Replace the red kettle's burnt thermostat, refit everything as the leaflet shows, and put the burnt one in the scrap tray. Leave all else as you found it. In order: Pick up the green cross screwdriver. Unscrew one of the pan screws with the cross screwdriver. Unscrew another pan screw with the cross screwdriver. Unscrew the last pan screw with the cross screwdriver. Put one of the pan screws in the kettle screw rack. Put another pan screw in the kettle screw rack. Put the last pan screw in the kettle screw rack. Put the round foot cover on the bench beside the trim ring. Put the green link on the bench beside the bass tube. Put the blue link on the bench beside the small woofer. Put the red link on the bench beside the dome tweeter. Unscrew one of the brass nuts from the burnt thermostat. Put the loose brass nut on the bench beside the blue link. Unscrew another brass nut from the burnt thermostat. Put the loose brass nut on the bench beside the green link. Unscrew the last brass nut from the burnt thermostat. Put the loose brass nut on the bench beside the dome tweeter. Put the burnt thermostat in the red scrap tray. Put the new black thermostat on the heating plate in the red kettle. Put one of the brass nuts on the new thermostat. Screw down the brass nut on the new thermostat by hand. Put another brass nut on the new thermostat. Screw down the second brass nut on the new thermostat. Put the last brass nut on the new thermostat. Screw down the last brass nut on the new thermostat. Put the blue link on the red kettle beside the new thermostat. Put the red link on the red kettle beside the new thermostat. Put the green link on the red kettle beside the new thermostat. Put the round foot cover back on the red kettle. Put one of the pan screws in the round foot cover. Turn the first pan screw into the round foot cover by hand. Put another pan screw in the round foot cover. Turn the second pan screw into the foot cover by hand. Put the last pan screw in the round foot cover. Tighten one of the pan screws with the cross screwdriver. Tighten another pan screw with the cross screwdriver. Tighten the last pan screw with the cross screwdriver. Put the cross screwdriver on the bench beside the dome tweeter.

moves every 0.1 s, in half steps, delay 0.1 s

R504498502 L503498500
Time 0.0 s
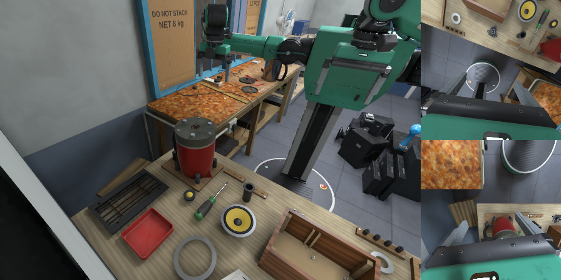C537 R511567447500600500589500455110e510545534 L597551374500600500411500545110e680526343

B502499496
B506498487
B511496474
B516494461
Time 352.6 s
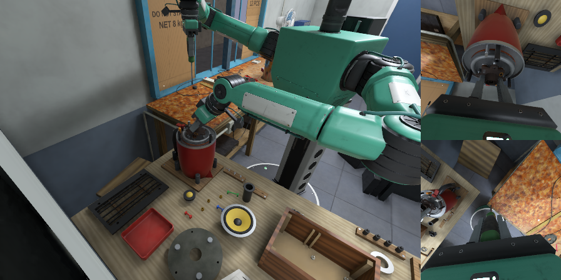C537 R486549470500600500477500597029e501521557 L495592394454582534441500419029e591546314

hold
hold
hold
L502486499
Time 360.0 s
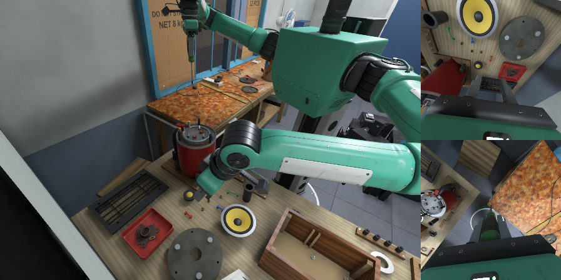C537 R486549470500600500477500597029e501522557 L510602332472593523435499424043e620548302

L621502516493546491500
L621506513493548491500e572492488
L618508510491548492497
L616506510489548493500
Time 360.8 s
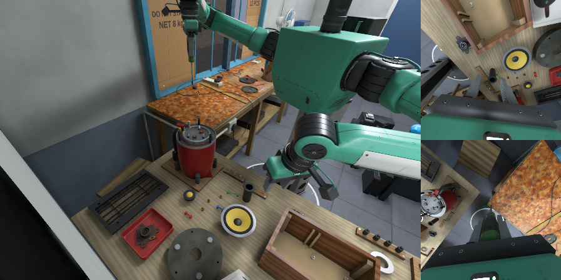C537 R486549470500600500477500597029e501521557 L560603338496598520401499485044e654547300

L609522508489546499500
L597542507489546499500
L565572504489546499500e539508507
L530590502490546500500e500510500
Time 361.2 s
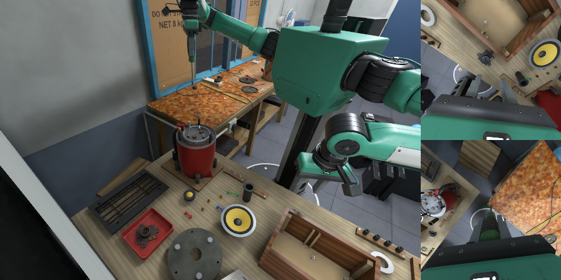C537 R486549470500600500477500597029e501521557 L582610339501599511402499521044e669548303

L510588500490548503500
L503570498491548505500
L502550499489546506500
L500532503491542507500
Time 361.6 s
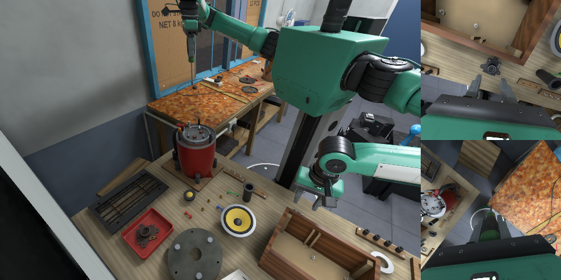C537 R486550469500600501477499597029e501521557 L584628338502600504416500555044e666551302

L500514503495526504500
L501504502498510501500
hold
hold
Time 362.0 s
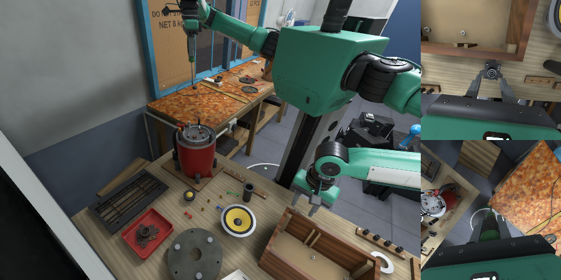C537 R486549470500600501477499597029e501521557 L584631339500600500427500568044e666552302

hold
hold
hold
L500498503
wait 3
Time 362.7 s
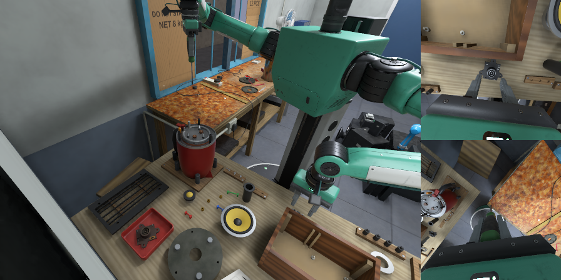C537 R486549470500600501477499597029e501521557 L584631339500600500426500568044e666552302

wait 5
L502522503
L504544505500498500503
L501548504
L498540504500500500496
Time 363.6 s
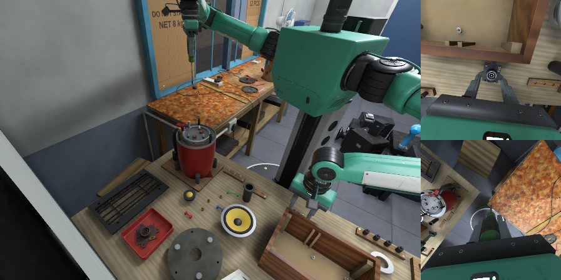C537 R486549470500600501477499597029e501521557 L584639340500600500426500567047e664554302

L498528504
L500518503
L500510503
hold
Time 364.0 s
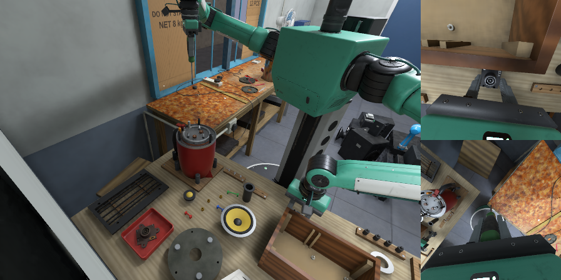C537 R486549470500600501477499597029e501521557 L583644340500600500426500567043e661556301

hold
L503498500500500500460
L503498500500500500460
L501498502500500500465
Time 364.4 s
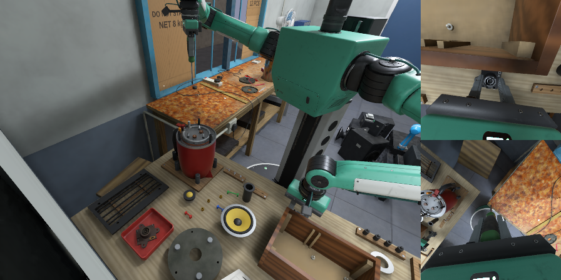C537 R486549470500600501477499597029e501521557 L583644340500600500426500567029e662556301

hold
hold
hold
L501476502
L500450503
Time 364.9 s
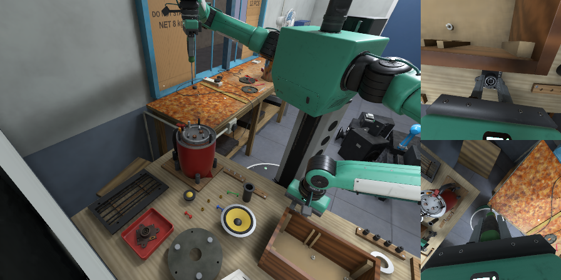C537 R486549470500600501477499597029e501521557 L583642340500600500426500567029e662555301

L498428501e510476500
L493412503500496500500e504474499
L474410518500484500500e475478494
L454418532500472500500e441484491
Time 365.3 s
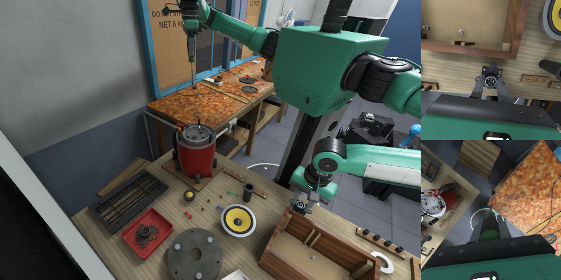C537 R486549470500600501477499597029e501521557 L580624342500600500422499563029e662550301

L436426541499464498500e413488487
L427434546500464500500
L424434546500464500500
L425430544500464500500
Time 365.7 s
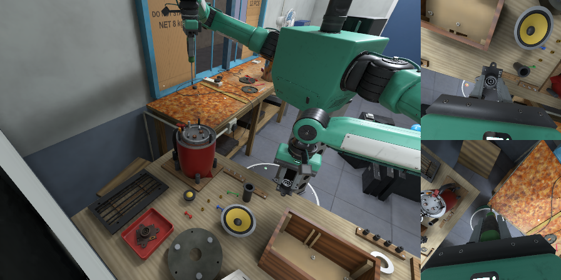C537 R486549470500600501477499597029e501521557 L565609351500600500408500540029e642547299

L425434544500464500500
L425436547501464502500
L426438549500464503500
L429438549498464501500e403468526
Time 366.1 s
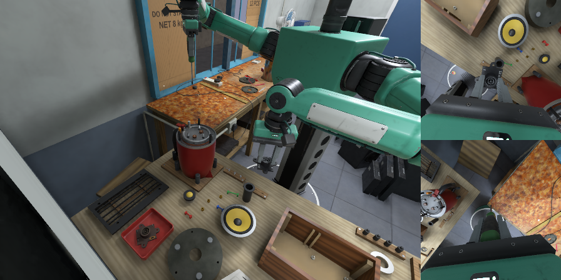C537 R486549470500600501477499597029e501521557 L548595361500600500401500513029e620542302

L428438547500464500500e407464531
L425440544501464502500e413462536
L419450546501464502500e413468541
L416464549500464500500e409480547
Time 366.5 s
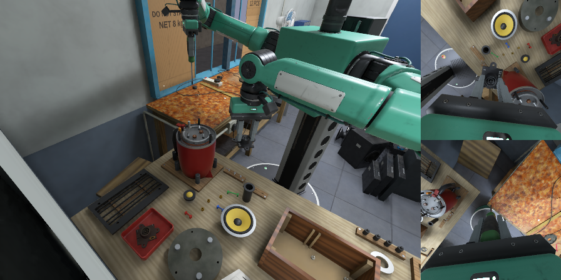C537 R486550470500600501477499597029e501522557 L531583371500600500401500485029e601534310

L413480554498464501500e407488554
L413494557500464503500e413494557
L411500558500464503500e416498562
L413500557500464503500e422498565
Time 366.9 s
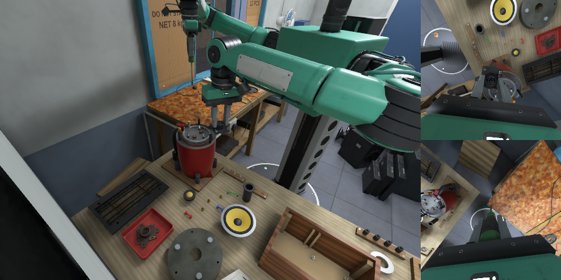C537 R486549470500600501477500597029e501521557 L511580384501600500409501458029e581532323

L417506553500464503500e427498569
L428514545500464503500
L458528524500464503500
L488540504501464502500
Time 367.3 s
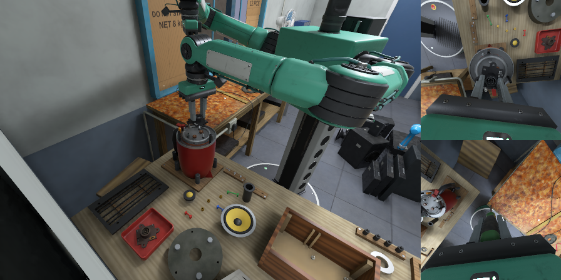C537 R485550470500600500477500597029e501521557 L496584394500600500424500435029e569532335

L503540498501464502500
L506528498500468500500
L504512499500480500500
hold
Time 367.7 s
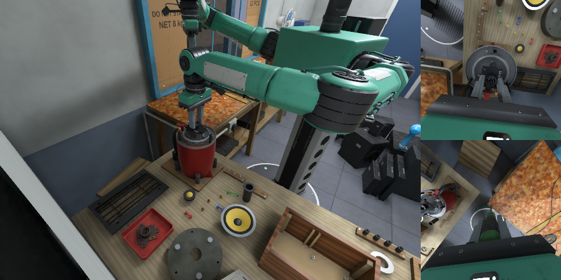C537 R486549470500600500477500597029e501521557 L496590393500600500441500420029e569535335

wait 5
L503498498
hold
hold
L504498499
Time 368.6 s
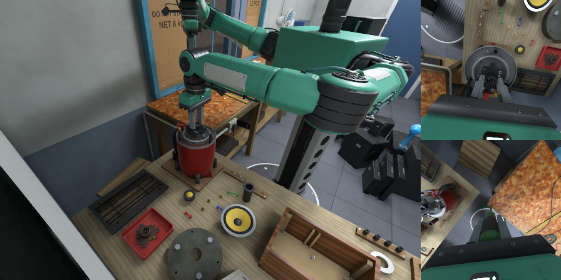C537 R486549470500600500477500597029e501521557 L496590393500600500441500419029e569535335

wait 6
L503500500
L503504500
L503506500
L504506499
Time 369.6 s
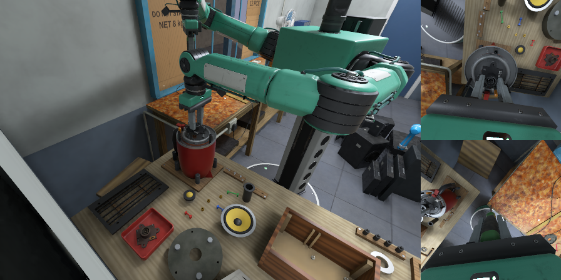C537 R486549470500600500477500597029e501521557 L496591393500600500441500419029e569536335

L504506499
L504506499
L504498499
hold
